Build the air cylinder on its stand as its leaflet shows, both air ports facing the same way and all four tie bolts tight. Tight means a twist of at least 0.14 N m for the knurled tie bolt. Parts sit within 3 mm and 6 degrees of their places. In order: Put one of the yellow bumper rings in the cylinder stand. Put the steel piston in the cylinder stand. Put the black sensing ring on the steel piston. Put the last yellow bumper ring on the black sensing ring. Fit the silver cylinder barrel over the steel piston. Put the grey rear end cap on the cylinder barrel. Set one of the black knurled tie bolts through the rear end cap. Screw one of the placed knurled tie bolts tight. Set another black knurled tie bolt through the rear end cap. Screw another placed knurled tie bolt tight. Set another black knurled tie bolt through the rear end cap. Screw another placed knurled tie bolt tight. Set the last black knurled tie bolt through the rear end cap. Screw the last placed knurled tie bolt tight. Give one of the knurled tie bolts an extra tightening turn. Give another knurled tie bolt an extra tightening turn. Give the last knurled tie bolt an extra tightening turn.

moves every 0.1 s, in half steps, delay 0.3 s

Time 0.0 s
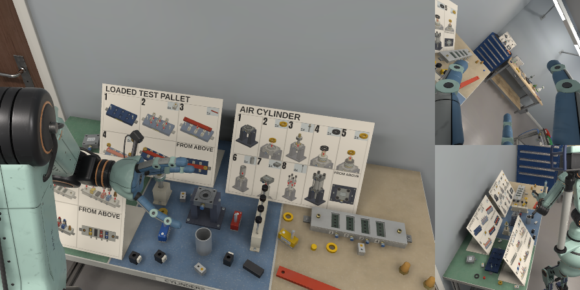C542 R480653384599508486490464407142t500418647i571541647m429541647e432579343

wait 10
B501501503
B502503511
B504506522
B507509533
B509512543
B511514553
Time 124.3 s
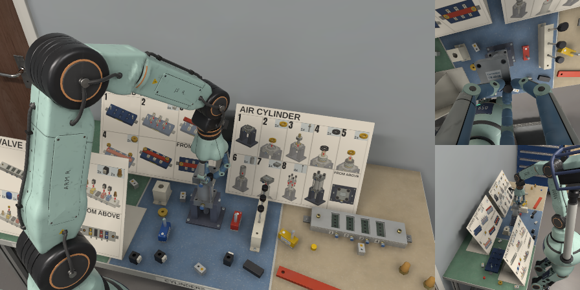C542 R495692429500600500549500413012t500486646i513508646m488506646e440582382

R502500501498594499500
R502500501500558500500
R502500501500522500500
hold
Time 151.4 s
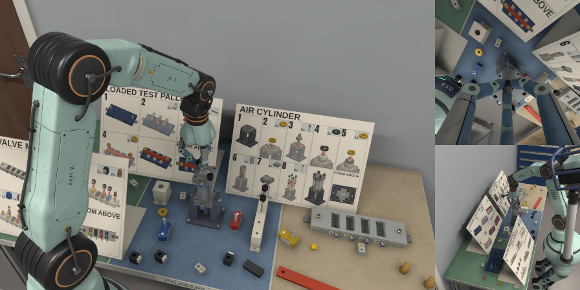C542 R487692443500600500598500480013t500486646i513507645m487506646e439584386

R502498501500608500500
R502498501498608499500
R500498500498608499500
R500498500501608498500
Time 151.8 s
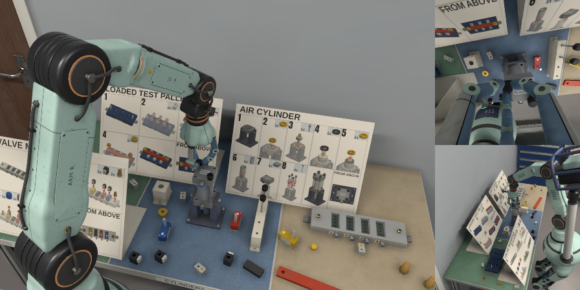C542 R487692443500600500552500415013t500486646i513507645m487506646e439584386

R501498498501600498500t500507497i491497496m509494495
R500498500498560499500t500502499i497499499m503498499
R500498500498510499500t500499500i501501500m499501500
R500500500500454500500t500498500i501501500m498501500
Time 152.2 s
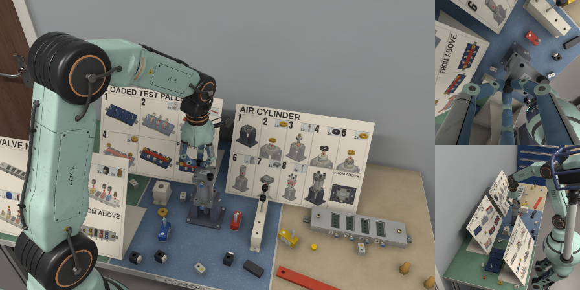C542 R487692443500600501466501406013t500486645i513508645m487506646e439584386

R500500500501412503500
R500500500499396502500
R500500500500394500500
R500500500502394501500
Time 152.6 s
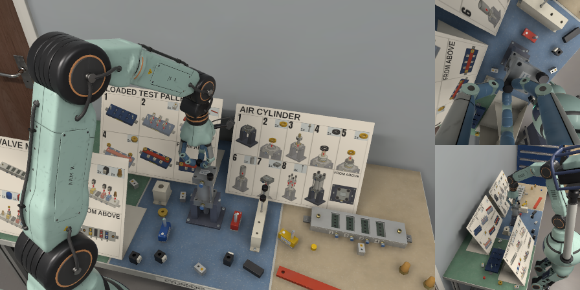C542 R487692443500600500481500402017t500484646i514509646m485507646e439584386

R501500498502392501500
R501500498500394500500m501500500
R500500500500394500500
R500500500499394502500
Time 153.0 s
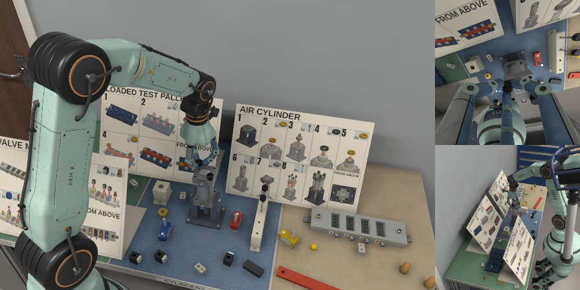C542 R487692443500600500559500419018t500484646i514509646m484507646e439584386

R500500500499394502500
R500500500502394501500
R500500500502394501500
R500500500500394500500
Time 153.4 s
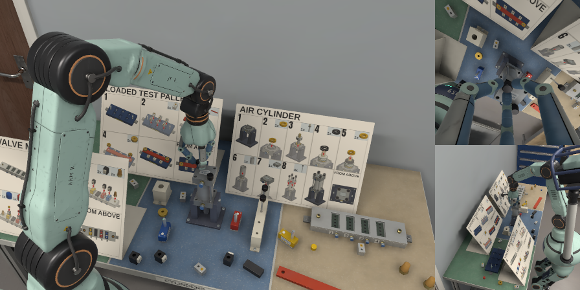C542 R487692443500600500599500487017t500483646i514509646m485507646e439584386

R500500500500394500500
R500500500499394502500
R500500500499392502500
R502500501500392500500
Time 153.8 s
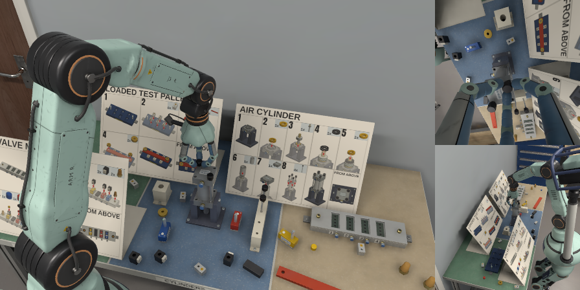C542 R487692443500600500578500563017t500483646i514509646m485507646e439584386

R500500500500394500500
R500500500500394500500
R500500500500394500500
R500500500500394500500
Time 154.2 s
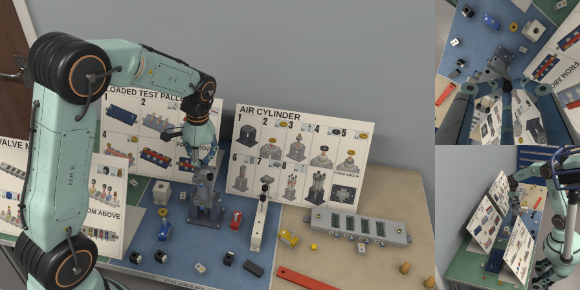C542 R487692443500600500508500600017t500483646i514509646m485507646e439584386

R500500500499394502500i500499500
R500500500499394502500
R500500500502394501500
R500500500502392501500
